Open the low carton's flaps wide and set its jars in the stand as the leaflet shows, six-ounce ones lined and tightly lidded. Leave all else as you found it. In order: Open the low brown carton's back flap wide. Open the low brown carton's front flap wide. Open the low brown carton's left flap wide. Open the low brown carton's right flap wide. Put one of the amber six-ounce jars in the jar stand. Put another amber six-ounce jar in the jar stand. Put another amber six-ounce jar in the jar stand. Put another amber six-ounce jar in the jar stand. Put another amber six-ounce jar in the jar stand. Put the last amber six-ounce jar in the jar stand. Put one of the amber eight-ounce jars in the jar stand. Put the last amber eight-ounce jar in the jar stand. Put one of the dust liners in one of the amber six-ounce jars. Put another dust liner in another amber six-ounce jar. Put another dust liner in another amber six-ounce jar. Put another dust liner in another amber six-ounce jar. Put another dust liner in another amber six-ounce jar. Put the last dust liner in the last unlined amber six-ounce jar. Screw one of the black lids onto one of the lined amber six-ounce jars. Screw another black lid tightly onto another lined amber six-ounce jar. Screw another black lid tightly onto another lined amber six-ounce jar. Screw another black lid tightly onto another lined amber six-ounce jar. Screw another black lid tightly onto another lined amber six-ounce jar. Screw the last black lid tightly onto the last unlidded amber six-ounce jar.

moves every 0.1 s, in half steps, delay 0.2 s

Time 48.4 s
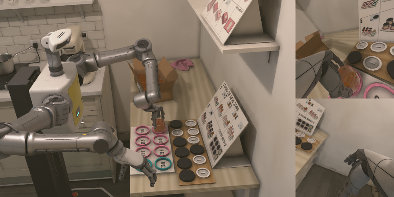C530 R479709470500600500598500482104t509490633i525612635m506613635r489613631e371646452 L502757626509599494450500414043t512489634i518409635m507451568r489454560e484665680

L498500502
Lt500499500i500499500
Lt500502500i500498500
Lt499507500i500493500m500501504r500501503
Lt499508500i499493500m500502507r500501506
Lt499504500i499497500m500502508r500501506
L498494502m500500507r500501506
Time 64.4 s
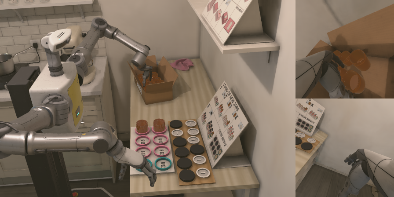C530 R479709470500600500598500482104t509490633i525612635m506613635r489613631e371646452 L486750739494600500461498408053t511497634i516401636m507453580r489457571e413651747

L498538500
L498522500
hold
hold
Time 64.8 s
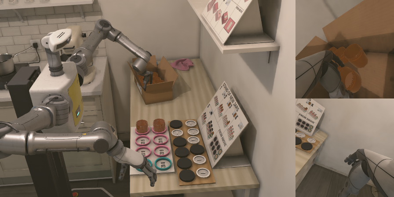C530 R479709470500600500598500482104t509490633i525612635m506613635r489613631e371646452 L486758740495600500461498408053t511497634i516401636m507453580r489457571e417653747

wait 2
Lt500499500
Lt501496500i500504500
Lt501492500i500507500
Lt501490500i500510500
Lt500497500i500502500
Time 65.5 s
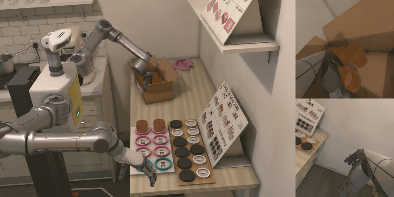C530 R479709470500600500598500482104t509490633i525612635m506613635r489613631e371646452 L486758740495600500461498408050t511494634i516404636m507453580r489457571e418653747

Lt500486499i501514499m500500498r500500498
Lt502471496i503528496m500500496r500500497
Lt503463493i504536493r500500497
L498496500t502463493m500500497r500500497
L498476500t503461491i503538491m500500497r500500497
L498450500t503462491m500500497r500500497
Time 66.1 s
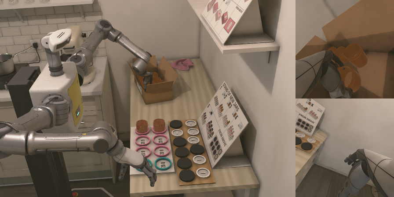C530 R479709470500600500598500482104t509490633i525612635m506613635r489613631e371646452 L486758740495600500461498408040t512488634i518410636m507453576r489457568e418653747

L498422500t503462491m500500497r500499497
L496404498t503462491m500500497r500499497
L498394494t503462491m500500497r500499497
L499396482t503462491m500500497
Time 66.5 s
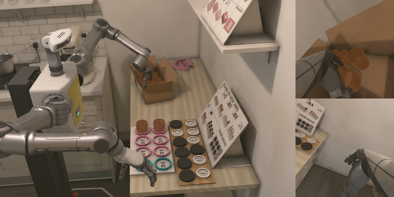C530 R479709470500600500598500482104t509490633i525612635m506613635r489613631e371646452 L486747740495600500461498408040t512488634i518410636m507453572r489456564e410650748

L504404452t503462491m500499497r500499498
L509414420t504462491
L512420397500502500500t504463491m500499499r500498499e549470480
L514428387t504463491m500499499
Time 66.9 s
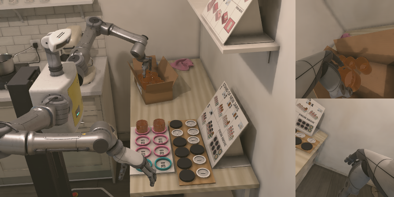C530 R479709470500600500598500482104t509490633i525612635m506613635r489613631e371646452 L487726733495600500461498408040t512487634i518410636m507453569r489455561e407646748

L514440381500504502500t504463492i502537492
L513458375500504502500t504463492
L513476369500504502500t504464492i502536492
L513492367500504502500t504464493i503535493e612472434
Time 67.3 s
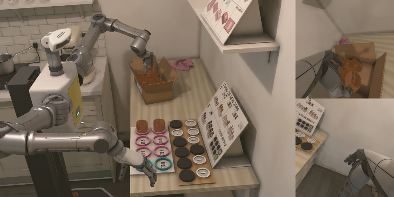C530 R479709470500600500598500482104t509490633i525612635m506613635r489613631e371646452 L490713710496600500459498409041t512488634i517410636m507451567r489453560e421640742

L515502365t504465493e613474424
L515504367498504500500t504466493i503534493e609480414
L513512367498504500500t504466493e607490408
L513520371498504500500t504465493e602498400
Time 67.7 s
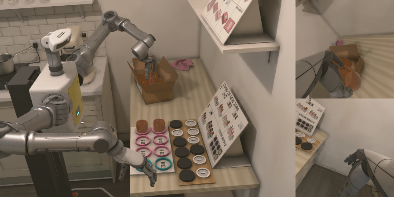C530 R479709470500600500598500482104t509490633i525612635m506613635r489613631e371646452 L493711683495600501457499410041t512488634i518410636m507451567r489453560e444635727

L513526371498504500500t504465493i502535493
L513528373498504500500t504465493
L513528373498504500500t504465493
L513526373498504500500t504465493i504534493
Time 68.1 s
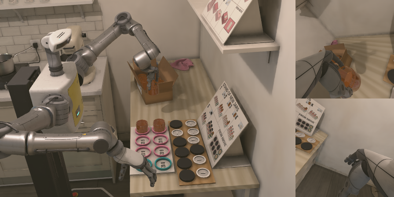C530 R479709470500600500598500482104t509490633i525612635m506613635r489613631e371646452 L497715656495600501454499411041t512488634i516410635m507451567r489453560e464635705

L513526373498504500500t504465493e559520378
L511526373498504500500t504466493
L513526373498504498500t504465493
L513530377498504498500t504465493i503535493
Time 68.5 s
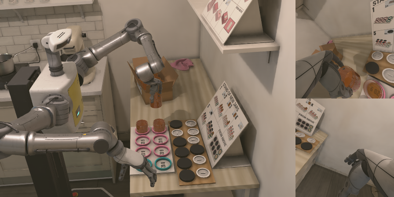C530 R479709470500600500598500482104t509490633i525612635m506613635r489613631e370646452 L500721629494600501452499412041t512488634i517410635m507451567r489453560e477640680

L512546393t504464493
L509564420t504464492
L504580454498502498500t504464492i502536492
L501584484t504463492
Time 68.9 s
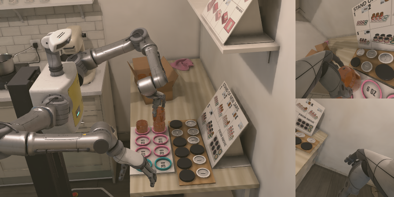C530 R479709470500600500598500482104t509490633i525612635m506613635r489613631e370646452 L503730605494600502451499413041t512488634i517410636m507451567r489453560e483648658

L500578500t505463492
L500560506t505463492
L498534504t504464493i504535493
Lt504465493
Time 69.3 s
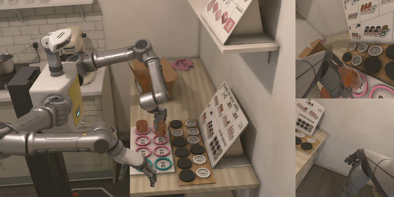C530 R479709470500600500598500482104t509490633i525612635m506613635r489613631e370646452 L504746600495600501450499413041t512488634i516410635m507451567r489453560e485658653

Lt504465493
Lt504465493
Lt504464492
Lt504464492i503536492
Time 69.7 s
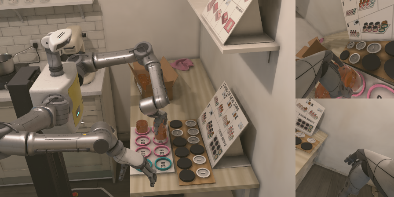C530 R479709470500600500598500482104t509490633i525612635m506613635r489613631e370646452 L504749600495600501450498413041t512488634i517410635m507451567r489453560e485659653

L498498504t504464492
Lt504464492
Lt504464493i503535493
Lt504464493
Lt504465493
Lt504465493
L496504502t504465493
